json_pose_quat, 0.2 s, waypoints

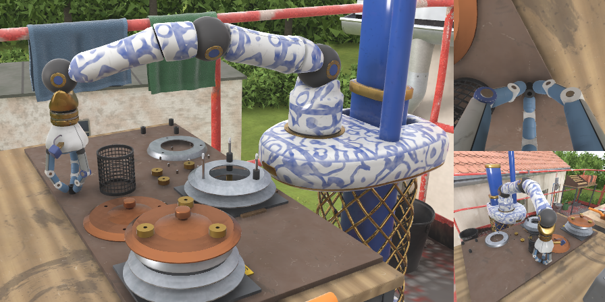R 689 -78 833, 0 0 -100, 50 -86 0, 13, tips 0 -14 147, 13 7 147, -13 7 147. Base. Camera 955 1092 1361, -46 -81 -36, -87 50 0
{"arm": {"position": [0.689, -0.078, 0.833], "rotation": [0.000, -0.965, -0.261, -0.001], "gripper": 0.013, "thumb": [0.000, -0.014, 0.147], "index": [0.013, 0.007, 0.147], "middle": [-0.013, 0.007, 0.147]}, "base": [0.000, 0.000, 0.000]}

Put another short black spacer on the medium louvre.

{"arm": {"position": [0.689, -0.078, 0.834], "gripper": 0.000, "thumb": [0.000, -0.011, 0.146], "index": [0.008, 0.005, 0.146], "middle": [-0.009, 0.005, 0.146]}}
